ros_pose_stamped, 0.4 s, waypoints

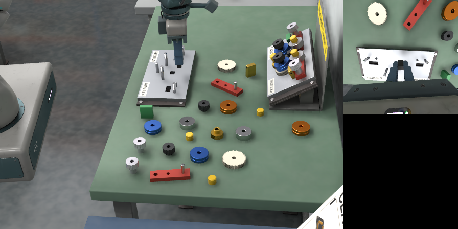R 492 216 68, -1 0 -100, -2 -100 0, 13. Base. Camera 502 -985 790, -3 80 -60, 100 -2 -7
pose: {position: {x: 0.4915, y: 0.2159, z: 0.0675}, orientation: {x: 1.000, y: -0.010, z: -0.003, w: 0.001}}
gripper: {position: 0.0131}
base: {forward: 0.0000, left: 0.0000, turn_left: 0.000}

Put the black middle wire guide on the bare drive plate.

pose: {position: {x: 0.4712, y: 0.2270, z: 0.0519}, orientation: {x: 0.997, y: -0.078, z: -0.003, w: 0.001}}
gripper: {position: 0.0070}
base: {forward: -0.0001, left: 0.0000, turn_left: 0.000}
